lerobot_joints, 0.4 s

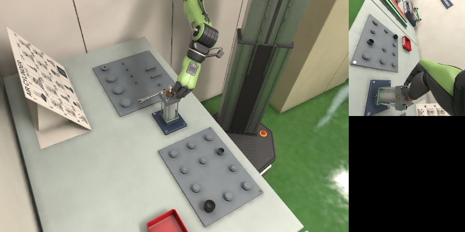R joints -19 34 117 -66 13, 382 -373 161, -5 -42 -91, 100 -3 -4, 0, tips 15 36 124, 16 58 126, 6 44 66, -10 42 59. Torso joints 945. Base. Camera 1085 -334 881, -64 -5 -77, -11 99 3
{"j1.pos": -18.7, "j2.pos": 33.7, "j3.pos": 117.0, "j4.pos": -66.4, "j5.pos": 12.9, "grip.pos": 0, "thumb_x.pos": 14.7, "thumb_y.pos": 35.7, "thumb_z.pos": 124.2, "index_x.pos": 15.9, "index_y.pos": 57.9, "index_z.pos": 125.6, "middle_x.pos": 6.5, "middle_y.pos": 44.4, "middle_z.pos": 66.3, "ring_x.pos": -9.7, "ring_y.pos": 42.1, "ring_z.pos": 59.1, "t1.pos": 945.0, "forward.pos": 0.0, "left.pos": 0.0, "turn_left.pos": 0.0}

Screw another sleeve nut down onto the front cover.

{"j1.pos": -15.9, "j2.pos": 33.1, "j3.pos": 116.3, "j4.pos": -73.7, "j5.pos": 26.6, "grip.pos": 0, "thumb_x.pos": 16.7, "thumb_y.pos": 39.8, "thumb_z.pos": 123.3, "index_x.pos": 16.2, "index_y.pos": 53.5, "index_z.pos": 124.6, "middle_x.pos": 6.4, "middle_y.pos": 44.3, "middle_z.pos": 66.1, "ring_x.pos": -9.7, "ring_y.pos": 42.2, "ring_z.pos": 59.2, "t1.pos": 945.0, "forward.pos": 0.0, "left.pos": 0.0, "turn_left.pos": 0.0}
